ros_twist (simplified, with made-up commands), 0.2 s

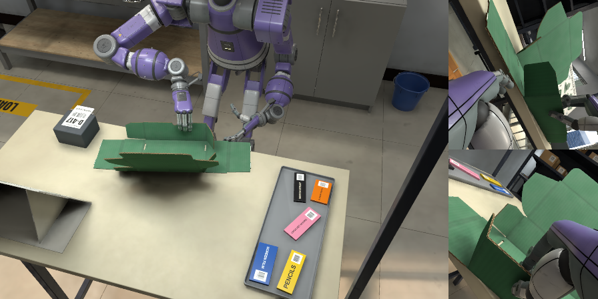R 425 -46 857, 31 10 -94, 85 41 33, 0, tips 16 40 123, 21 52 125, 4 50 124, -12 48 121. L 307 65 809, 15 -96 24, -98 -11 19, 96, tips 15 36 106, 21 -129 107, 4 -131 108, -13 -131 104. Base. Camera 1414 398 1916, -64 -20 -74, -28 96 -2

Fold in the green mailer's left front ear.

right_twist: {linear: {x: 0.000, y: 0.000, z: 0.000}, angular: {x: 0.00, y: 0.00, z: 0.00}}
right_gripper: {position: 0.000}
right_thumb: {thumb_x: 0.000, thumb_y: 0.000, thumb_z: 0.000}
right_index: {index_x: 0.000, index_y: 0.000, index_z: 0.000}
right_middle: {middle_x: 0.000, middle_y: 0.000, middle_z: 0.000}
right_ring: {ring_x: 0.000, ring_y: 0.000, ring_z: 0.000}
left_twist: {linear: {x: 0.079, y: 0.020, z: -0.030}, angular: {x: -0.07, y: -0.01, z: 0.02}}
left_gripper: {position: 0.096}
left_thumb: {thumb_x: 0.000, thumb_y: 0.000, thumb_z: 0.000}
left_index: {index_x: 0.000, index_y: 0.000, index_z: 0.000}
left_middle: {middle_x: 0.000, middle_y: 0.000, middle_z: 0.000}
left_ring: {ring_x: 0.000, ring_y: 0.000, ring_z: 0.000}
cmd_vel: {linear: {x: 0.000, y: 0.000}, angular: {z: 0.00}}
